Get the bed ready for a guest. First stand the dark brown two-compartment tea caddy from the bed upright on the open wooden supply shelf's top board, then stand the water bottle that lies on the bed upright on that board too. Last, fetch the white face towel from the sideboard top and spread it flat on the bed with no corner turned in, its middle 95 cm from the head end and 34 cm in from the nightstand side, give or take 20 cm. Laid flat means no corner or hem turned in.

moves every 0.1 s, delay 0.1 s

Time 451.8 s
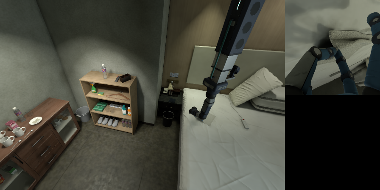C537 R717868607548585520580448530000t500501643i589500645m501511651r410500645e689796542

R501499502498515505500
R502498503498515505500
R501498502498514505500
R501499501498509503500
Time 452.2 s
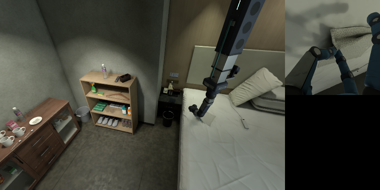C537 R718868608544590507589456512000t500501643i589500645m502511651r410500645e687795552

R500500500499503501500
hold
hold
hold
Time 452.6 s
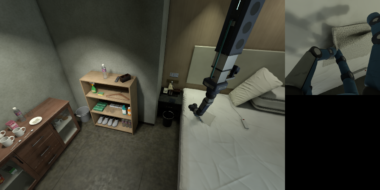C537 R718868608542590504590457508000t500501643i589500645m502511651r410500645e686795553

hold
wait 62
R500502498500494499500
R499503495501488497500
R499504492502485497500
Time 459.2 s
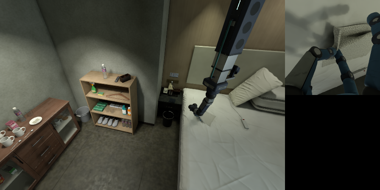C537 R718868607543590507589456514000t500501643i589500645m502511651r410500645e687795549

R499504494502484497500
R499504494502484496500
R499504494502485496500
R500504493501485496500
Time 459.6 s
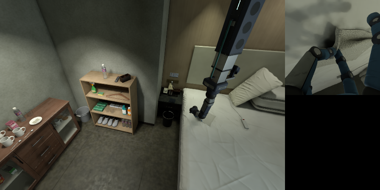C537 R717870605545587519581451533000t500501643i589500645m501511651r410500645e691796537

R500504494501484497500
R499505493502484497500
R500506490502485497500
R499506490502487498500
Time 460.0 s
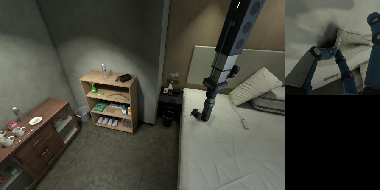C537 R717872602544584531568446549000t500501643i589500645m501511651r410500645e696795526

R500507490502489498500
R500507490502491498500
R500507489502491499500
R500507490502491499500
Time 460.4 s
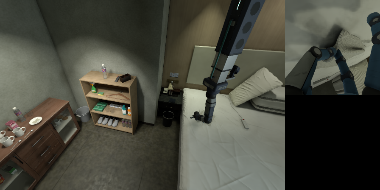C537 R717875598541582540558443558000t500501643i589500645m501511651r410500645e699793517

R500506490501492499500
R499504495
R500501498
hold
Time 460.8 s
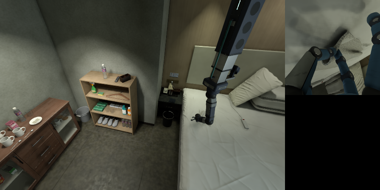C537 R717877595538581545552441562000t500501643i589500645m501511651r410500645e699792514

hold
hold
R495501499500501500500
R491500499500503500500
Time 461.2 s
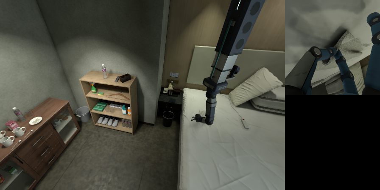C537 R716877595538581544552441562000t500501643i589500645m501511651r410500645e701792514

R489500499500504500500
R488500498500505500500
R489500498500505500500
R489500499500505500500
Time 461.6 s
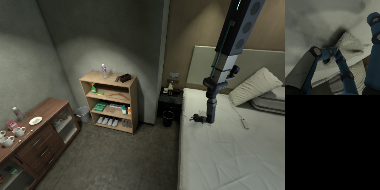C537 R711877594541581542556441558000t500501643i589500645m501511651r410500645e706793521

R489500498500505500500
R490500498500504500500
R494500499
R498500500499501500500
